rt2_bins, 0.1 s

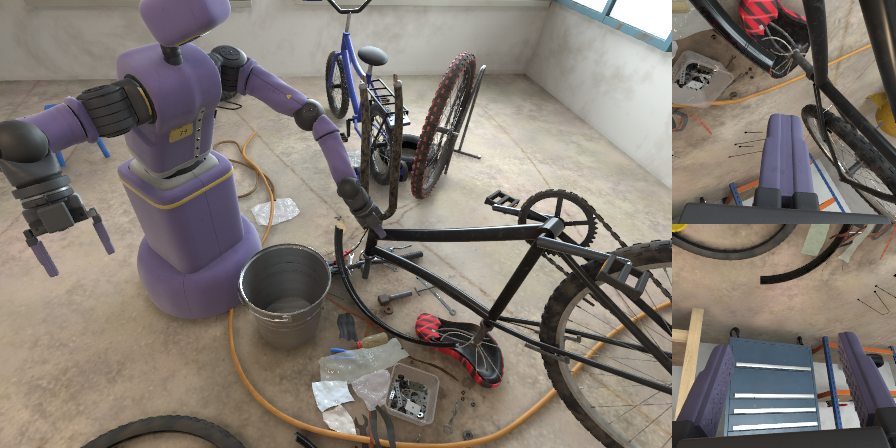R 405 -384 715, 45 -12 -88, 26 97 0, 68. L 587 255 401, 53 25 -81, 40 76 50, 0. Camera 941 -456 1158, -43 59 -68, 79 61 3

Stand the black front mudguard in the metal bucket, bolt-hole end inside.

0 128 128 128 128 128 128 0 126 128 128 125 125 134 255
